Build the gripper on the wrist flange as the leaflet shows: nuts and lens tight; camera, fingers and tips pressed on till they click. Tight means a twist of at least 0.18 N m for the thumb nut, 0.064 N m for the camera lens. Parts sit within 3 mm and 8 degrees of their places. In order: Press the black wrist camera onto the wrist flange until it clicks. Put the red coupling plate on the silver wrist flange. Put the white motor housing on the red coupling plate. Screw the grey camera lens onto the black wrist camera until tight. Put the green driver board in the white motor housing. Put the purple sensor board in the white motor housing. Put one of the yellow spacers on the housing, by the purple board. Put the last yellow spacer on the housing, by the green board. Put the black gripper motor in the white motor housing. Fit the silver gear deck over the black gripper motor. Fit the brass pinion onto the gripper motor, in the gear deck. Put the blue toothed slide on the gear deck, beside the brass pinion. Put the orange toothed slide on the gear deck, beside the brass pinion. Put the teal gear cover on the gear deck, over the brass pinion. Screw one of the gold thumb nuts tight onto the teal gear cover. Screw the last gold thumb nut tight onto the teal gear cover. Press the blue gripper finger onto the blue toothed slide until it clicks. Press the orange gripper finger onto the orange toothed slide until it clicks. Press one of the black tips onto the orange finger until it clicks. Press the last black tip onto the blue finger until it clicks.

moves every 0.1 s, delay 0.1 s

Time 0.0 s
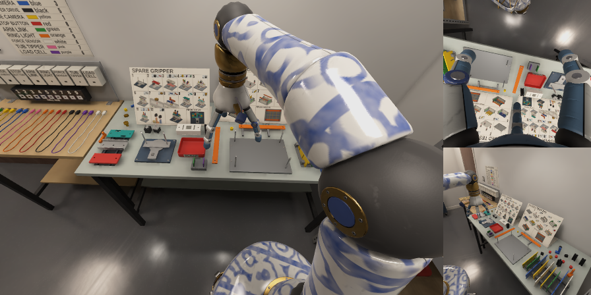C548 R503587343499600500406500534142t500418647i571541647m429541647e532534267

hold
B502502502
B508508507
B516516513
B523525519
B529532525
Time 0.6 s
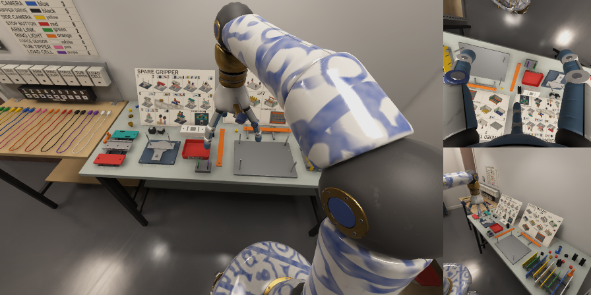C548 R503587343499600500406499534142t500418647i571541647m429541647e533534266

B535538530
B539542533
B542546535
B544548538
B544548538
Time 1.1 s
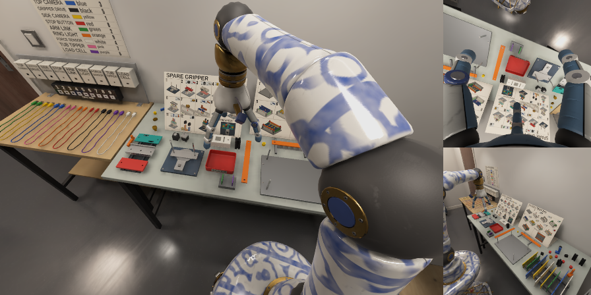C548 R503587343499600500406499534142t500418647i571541647m429541647e534534264

B543546536
B540543534
B536539530
B531533526
B524526521
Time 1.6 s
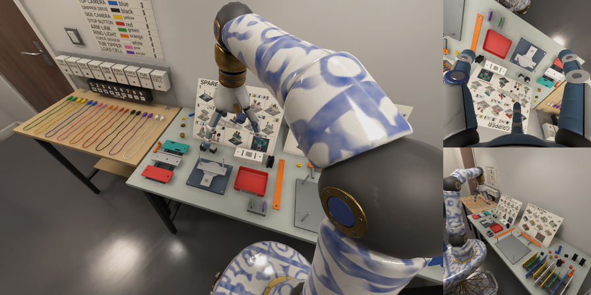C548 R503587343499600499406500534142t500418647i571541647m429541647e533534265

B517518514
B509510507
hold
hold
hold
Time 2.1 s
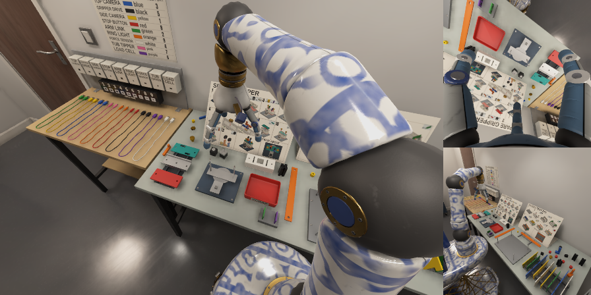C548 R503587343499600499406500534142t500418647i571541647m429541647e532534268

hold
hold
hold
R496508513500502500500t500505500i495497500m505497500
R491517526500505500500t500511500i491495500m509495500
R489527532500510500500t500511500i490494500m510495500
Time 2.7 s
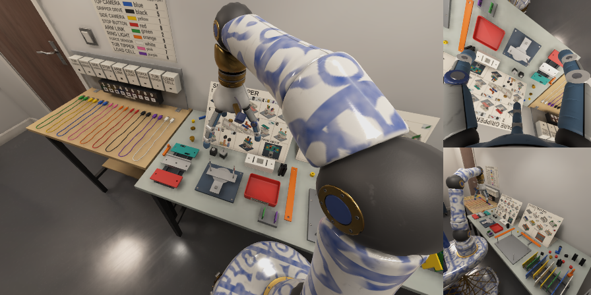C548 R502588345499600500406499535142t500420647i569540647m431540647e531535270

R491532528501515500500t500509499i491495499m509495499
R493533524501518500500t500507500i491495500m509495500
R493531522501518500500t500505500i490495500m509494500
R493530521501518500500t500506500i490494500m510494500
R493530520501519500500t500507500i490494500m510494500
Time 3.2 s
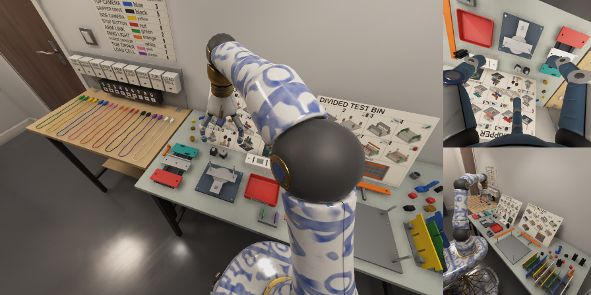C548 R497604359500600499419500559110t500435647i553531647m446531647e524542283

R493531521501519500500t500508500i490494500m510494500
R493531521501518500500t500508500i490494500m510494500
R493530520501517500500t500508500i490494500m510494500
R493529520501518501500t500508500i490494500m511494500
R493530521501518501500t500508500i490494500m511494500
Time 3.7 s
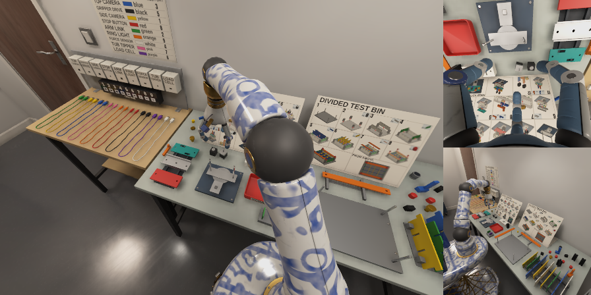C548 R494621371500600499444501583079t500447647i538522647m462522647e518550294

R494531521501518500500t500511500i495497500m505497500
R493531520501518500500t500512500i496498500m504498500
R493531521501518500500t500512500
R492534523501517500500t500503499i493496498m506496498
R492537524501515500500t500508497i486492495m514492495
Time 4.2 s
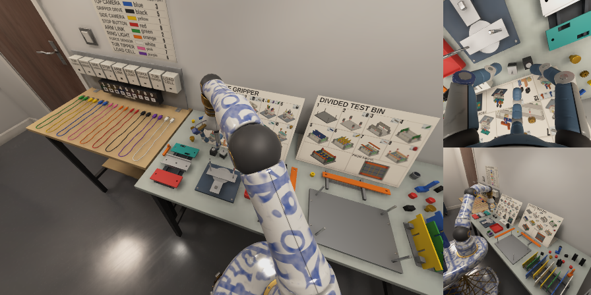C548 R490638382500600499475501597053t500463647i529517647m471517647e512564305

R493537521501510501500t500502500i499499500m501499500
R495533516501505501500t500507499i496498499m504498499
R497519509t500499501i507504502m493504502
Rt500499501
hold
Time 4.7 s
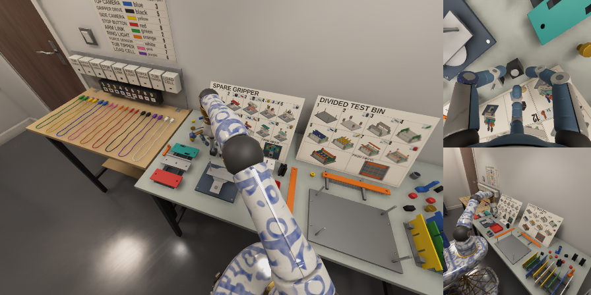C548 R487655391500600499492501600038t500470645i522513645m478513645e510580314

Ri503502501m497502501
R500500500
hold
hold
R501510498
R501520497e494502498
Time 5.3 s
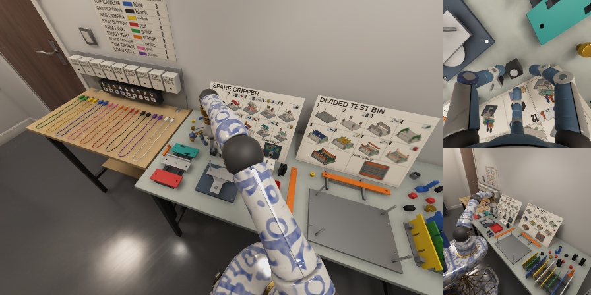C548 R487656392500600500492500600049t500468647i528516647m472516647e510579314

R500520498
R500514499
R501507499
R500502500
hold
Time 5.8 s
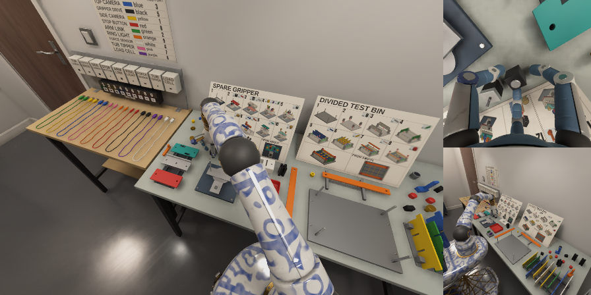C548 R487664391500600500492500600049t500468647i528516647m472516647e508581314

hold
Rt500510500i492495500m508495500
Rt500511500i493496501
Ri492496501m508495500
Rt500504500i492495500m505497500
Rt500505499m508495499
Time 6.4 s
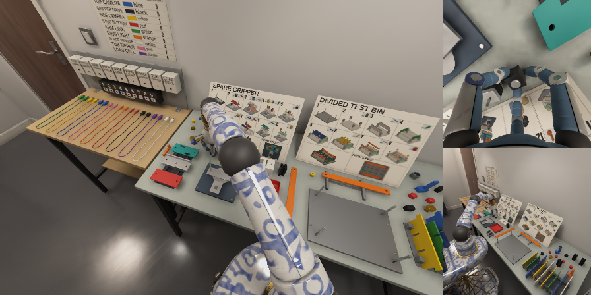C548 R487664391500600500492500600032t500477647i520512648m478513647e508581314

Rt500507499m510493497
Rt500508498i498499499m511491496
Rt500509497i497499498m512490494
Rt500510495i495498497m511488494
Rt500511494i494498497m510487494
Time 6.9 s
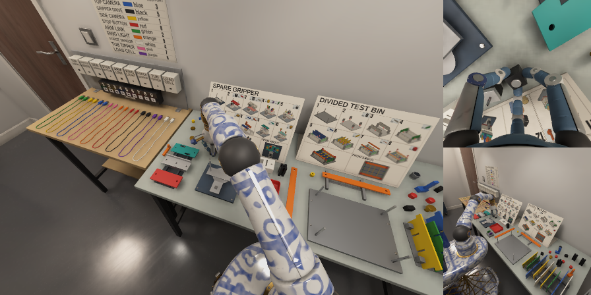C548 R487664391500600500492500600027t500478648i517509647m481513648e508581314

hold
hold
R500494500
R500487500
R501475500
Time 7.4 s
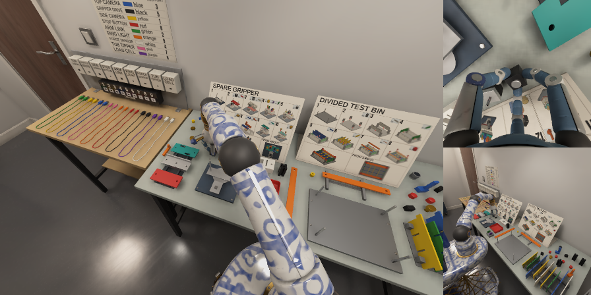C548 R487663391500600500492500600026t500478646i516509646m480513648e508581314

R501463499
R500454499
R500451498
R501453490
R502459480500499499500
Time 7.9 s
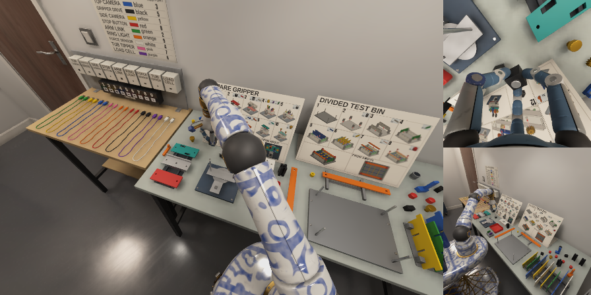C548 R487643390500600500491500600026t500478646i515509646m480512648e510575312

R502474465
R503490454499499500500
R504497449
R505499448499499500500
R505500447
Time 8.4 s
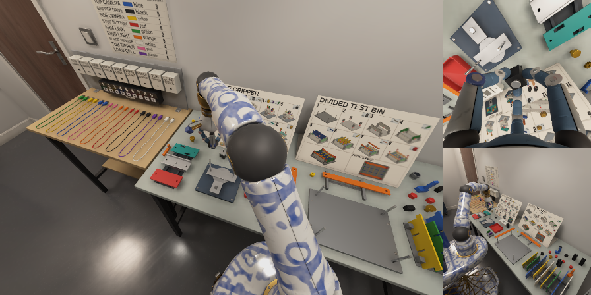C548 R488631371500600501490499599026t500478646i515510646m480512648e512553294

R504501448499499499500
R504507451
R503516456499499500500
R502530472499499500500e499497489
R501543488
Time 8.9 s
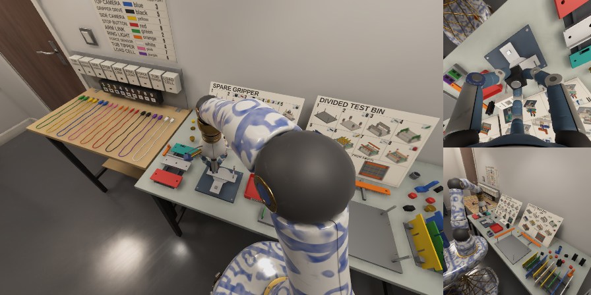C548 R490634344500600501488499599026t500478646i515510646m480512648e519539275

R500544497
R501536499
R501520500
R500506500
hold
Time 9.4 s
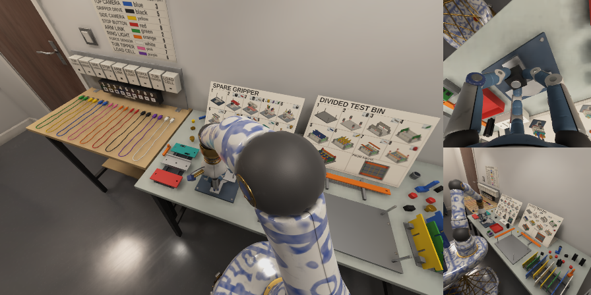C548 R491653341501600500488500599026t500478646i515510646m480512648e514543279

hold
R500500500
hold
hold
R501501499501498499500
R501502497503496497500
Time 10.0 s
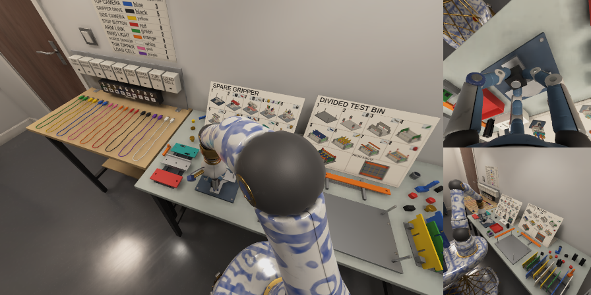C548 R491653341501600500487500599026t500478646i515510646m480512648e514543279

R501502497
R500502499
R500503500
R500504500
R500504500
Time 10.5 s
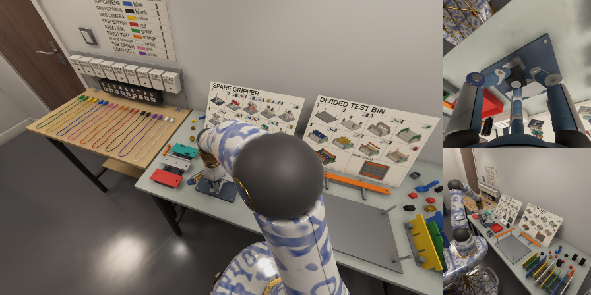C548 R491655340503600503484498599026t500478646i515510646m480512648e513543278

R500505500
hold
hold
hold
R500500500
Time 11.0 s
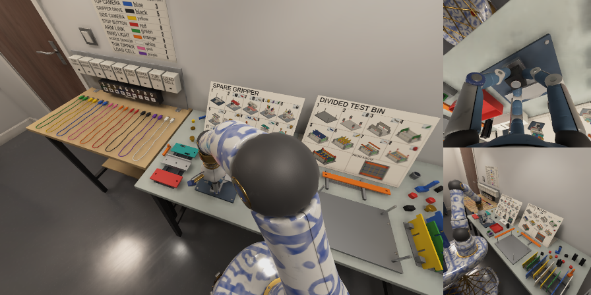C548 R491657340503600503484498599026t500478646i515510646m480512648e512543279

R500501500
R500503500
R500504500
R500505500
R500505501t500502501i500499501m503497498
R500505501t500503501i500498501m505497496
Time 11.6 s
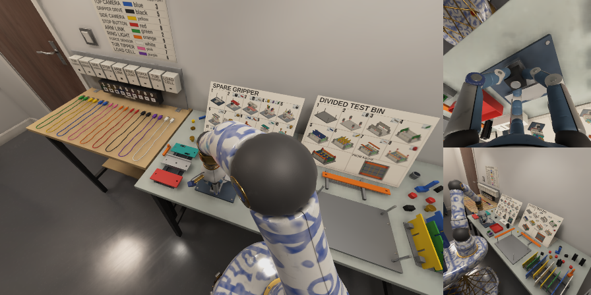C548 R491658340503600503484498599026t500478646i515509646m480512648e512544279

Rt500504501i499498502m506496496
R500501500t500507499i498498501m508494496
R500499500t500509497i497498500m509493497
R500498500t500511494i497499497m509492497
R500497500
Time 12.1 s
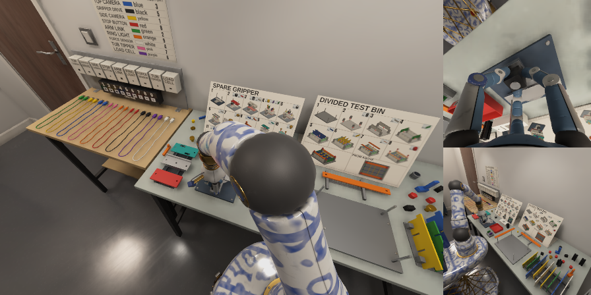C548 R491658340503600502484498599027t500477648i516508649m480512647e512544279

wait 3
Rt500504498i496498498m504497498
hold
hold
R501498500i497499499
hold
R501497500
R500495500
R500495500
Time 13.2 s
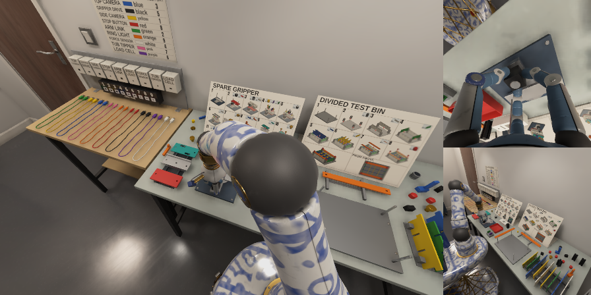C548 R491657340503600503484498599028t500476647i515509647m480513647e513543279

R501496500
R501497500
R501497500
Ri498498499m503495498
hold
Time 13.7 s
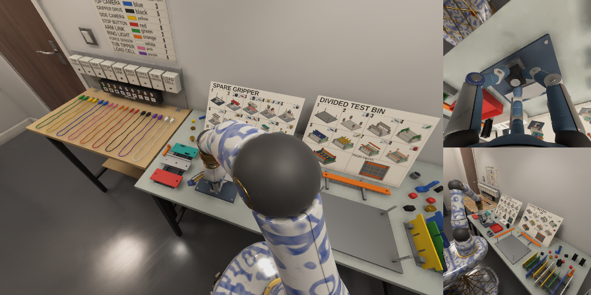C548 R491656340503600503484498599027t500476647i515509647m480513647e513543278

hold
Rt500503499i499499499m502498499
Rt500501500i500501500m500501500
Rt500499500i501501500m499501500
Rt500498500i501501500m498501500
Rt500498500i502501500m498501500
Rt500497500i502501500m497501500
Rt500495499i509505500m495502500
Rt500497499m497501500
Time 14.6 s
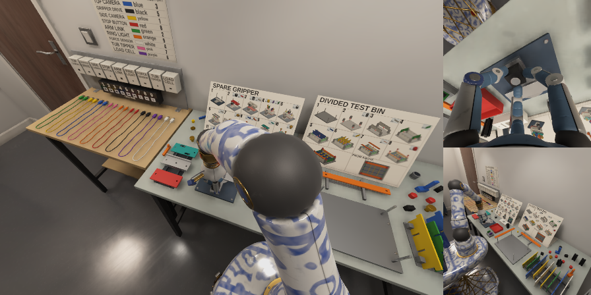C548 R491656340503600503484498599033t500473648i518510647m478515647e513543278

Rm498500500
Ri502501500
R500498500
R500493500
R500488500
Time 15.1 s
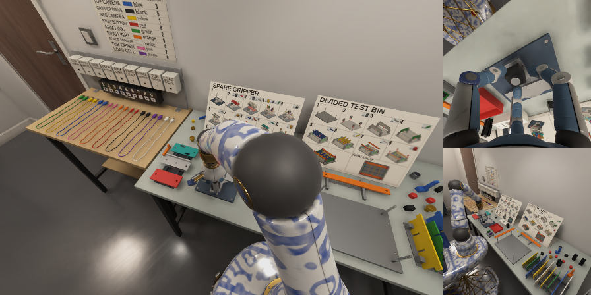C548 R491656340503600503484498599043t500470647i525515647m475515647e513543278

R500484500t500501500
R500486500
hold
hold
R500500500
